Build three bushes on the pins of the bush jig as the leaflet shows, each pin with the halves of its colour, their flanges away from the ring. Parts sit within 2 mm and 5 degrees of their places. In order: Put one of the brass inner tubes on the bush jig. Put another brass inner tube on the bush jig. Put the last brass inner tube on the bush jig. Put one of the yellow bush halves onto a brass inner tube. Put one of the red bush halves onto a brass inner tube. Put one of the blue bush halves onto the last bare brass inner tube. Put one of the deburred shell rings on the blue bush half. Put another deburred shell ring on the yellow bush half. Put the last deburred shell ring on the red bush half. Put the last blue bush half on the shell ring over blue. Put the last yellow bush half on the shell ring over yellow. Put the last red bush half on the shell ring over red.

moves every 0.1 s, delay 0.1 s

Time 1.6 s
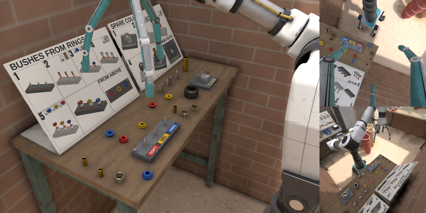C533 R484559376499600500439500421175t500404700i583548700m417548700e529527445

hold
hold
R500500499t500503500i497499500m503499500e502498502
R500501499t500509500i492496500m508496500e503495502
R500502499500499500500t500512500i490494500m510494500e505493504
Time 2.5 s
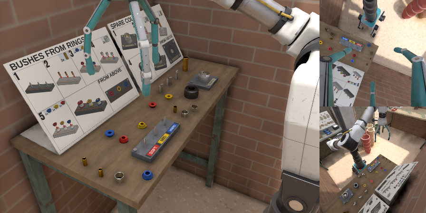C533 R483561376500600500440500420147t500420700i570540700m430540700e531525445

R497509501500497500500t500511500i490495500m510495500e504495504
R496512500500497500500t500511500i490494500m510495500e503497504
R495512500500496500500t500511500i491494500m510494500e502498503
R494514501500496500500t500511500i490494500m510494500e502499504
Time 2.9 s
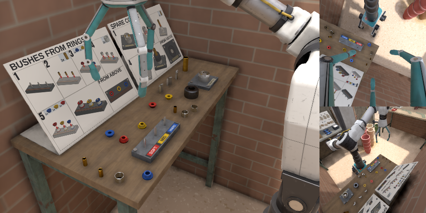C533 R482564376500600500443500418118t500435700i557533700m443533700e532523447

R494515502500496500500t500511500i490494500m510494500e501501504
R493517503500496501500t500511500i490494500m510494500e503498505
R493518503500495501500t500512500i490494500m510494500e505495505
R493519503500495501500t500512500i490494500m510494500e503498505
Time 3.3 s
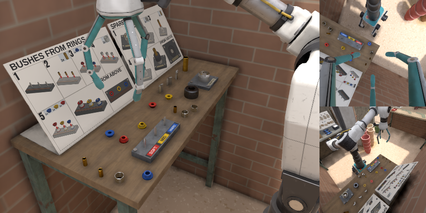C533 R480569377500600500446500416089t500450700i544525700m456526700e533522448

R493520503500494500500t500512500i489494500m510494500e498506504
R492521504500494500500t500512500i489494500m511494500e495512505
R491522504500494500500t500513500i489494500m511494500e495513505
R491522504500494500500t500506500i489494500m511494500e494514504
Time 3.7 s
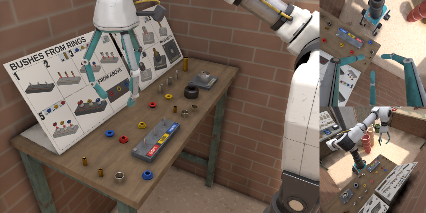C533 R477576379499600500452500412058t500466700i531518700m469518700e533523449

R491522503500494500500t500506500i495497500m505497500
R491523503500493500500t500501500
R490524503500493500500t500509498i492496498m508495498
R490524504500493500500t500502500i498499500m502499500
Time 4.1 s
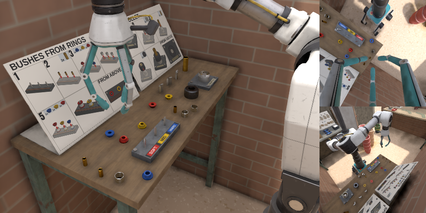C533 R474583380500600500458500409038t500475700i522513700m478513700e532527450

R489524504500493501500t500506499i493496498m507496498
R489525504500493501500t500497501i503501501m497501501
R490525503501493501500
R491524502500493500500i504502501
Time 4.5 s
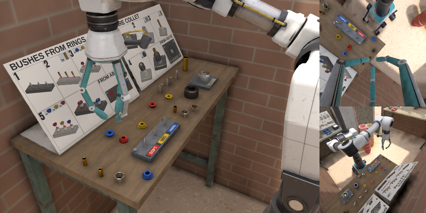C533 R470592382499600500466499406026t500480699i516510699m483510699e530533452

R491523502501493500500m499501500
R491523503500494500500
R490523504500494500500
R491523504500494500500e497513502
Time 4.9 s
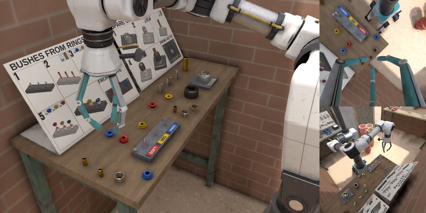C533 R467600383500600500473500404034t500477700i520511700m480511700e528538452

R491523504500494501500
R492522503500494501500
R492522503500494501500
R491520504500494500500
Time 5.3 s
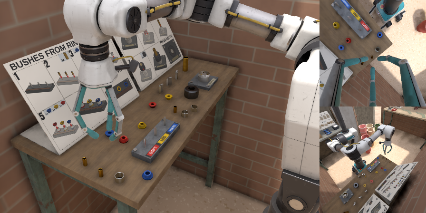C533 R464608385499600500480500402034t500477700i520512700m480512699e527543452

R492520503500494500500
R493518503501495500500
R494517502501495501500
R494515502500496500500
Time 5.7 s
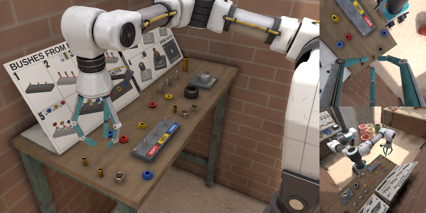C533 R461614386500600500487500401034t500477700i520512700m480512699e526547452

R494514502500496500500
R494513502500497500500
R495513502500497501500
R496511501500497501500
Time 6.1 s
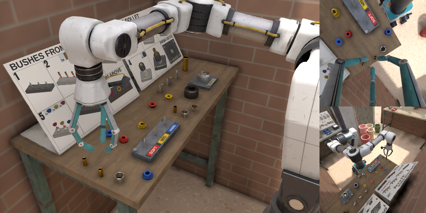C533 R459620387500600500491500400034t500477700i520512700m480512699e525550452

R497509501500497500500
R498507500
R499505499500498500500
R500504499
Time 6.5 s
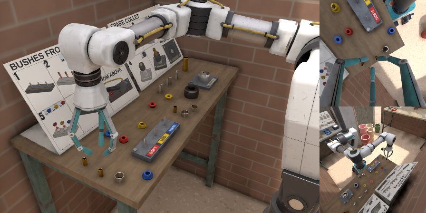C533 R457623388499600500495500400034t500477700i520512700m480512699e524553452

R500502499
hold
hold
hold
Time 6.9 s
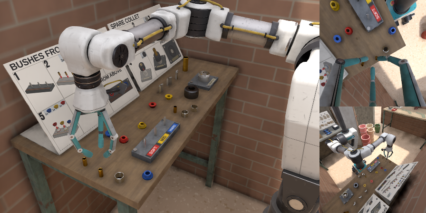C533 R457624388499600500496500400034t500477700i520512700m480512699e524554452

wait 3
R501498498
hold
hold
R501500498
R501502497
R501505495e498501497
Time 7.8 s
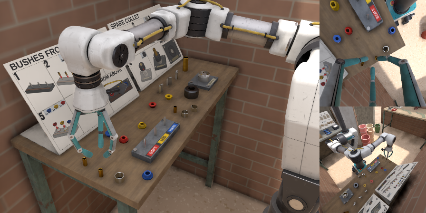C533 R457624387499600500496500400034t500477700i520512700m480512699e524553452

R501508494e498502497
R501511492
R501513491
R501516491501500500500
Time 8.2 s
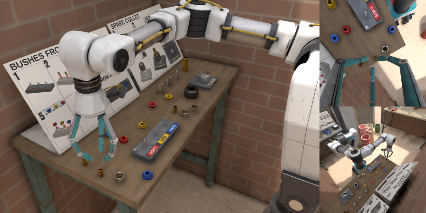C533 R457627386499600500496500400034t500477700i520512700m480512699e524554451

R501517492
R501518494
R501517495
R501516496
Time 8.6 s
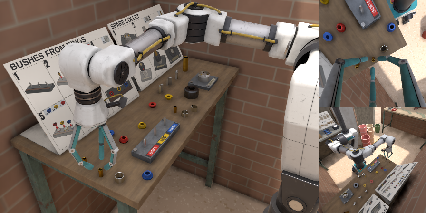C533 R457632384499600500495500400034t500477700i520512700m480512699e523557449

R501514497
R501510498
R500506499
hold
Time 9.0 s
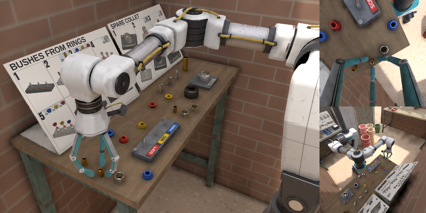C533 R457637383500600500496500400034t500477700i520512700m480512699e522560449

hold
hold
hold
R500499500t500505500i495498500m504498500
R499500500499500500500
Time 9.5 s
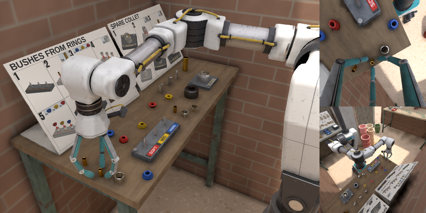C533 R457638383499600500496500400034t500477700i520511700m480512699e522560449

Rt500506500i496497500m504498500
Rt500505500i496497500m504497500
R500499500t500505500i496497500m504497500
Rt500506500i495498500m504498500
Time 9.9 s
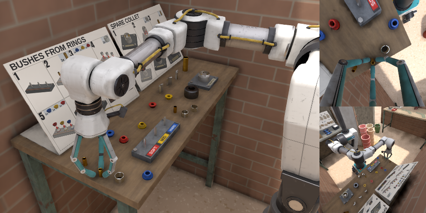C533 R457639383499600499496499400019t500485700i514508700m485508699e522561449

Rt500505500i495498500m504498500
Rt500506500i496498500m504498500
R501499499t500501500i500499500m504498500
Rt500502499i498498499m501499499
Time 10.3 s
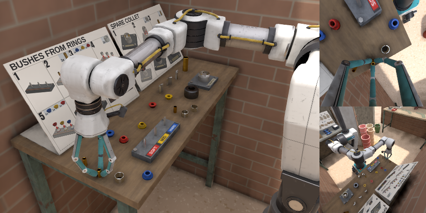C533 R457638383499600499496499400009t500491700i510506700m489506700e522561449

Rt500507497i491495496m507496497
Rt500512495i484491493m513492494
Rt500514494i482489492m517490492
Rt500513495
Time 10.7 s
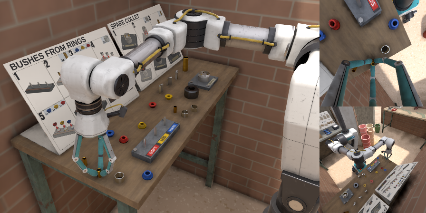C533 R457638383499600499496499400007t500492699i508506699m490506699e522561449

Rm517490493
hold
R501498499
R501496499
R501493499
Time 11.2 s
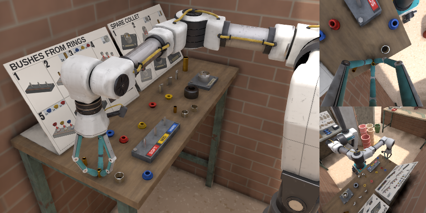C533 R457638383499600499496499400006t500492698i508506699m491506699e522561449

R500488499
R500483499e500489498
R500478499
R501474499
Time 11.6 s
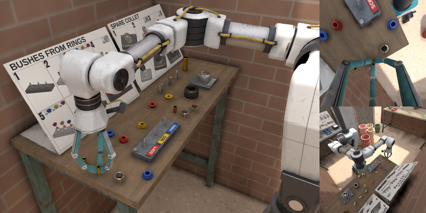C533 R457635383499600499496499400006t500492698i508506699m491506699e522559449

R503471500
R506470504
R513473510
R521479517
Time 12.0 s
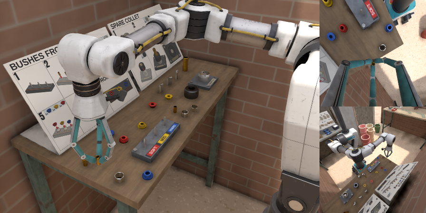C533 R458626384499600499496499400006t500492698i508506699m491506699e523554449

R527487522
R532493525e517493535
R534497526
R534498526
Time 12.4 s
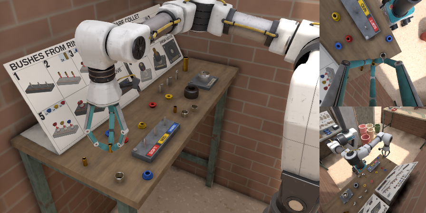C533 R466621391499600500496499400006t500492698i508506699m491506699e528551459

R533499525
R531499523
R529500522
R527501520t500511496i482490492m518490492
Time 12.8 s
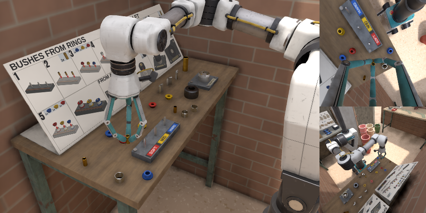C533 R477621399499600499496499400006t500492698i508506699m491506699e535550471

R524502518
R519503516
R514505513e512500514
R510505510e509500510
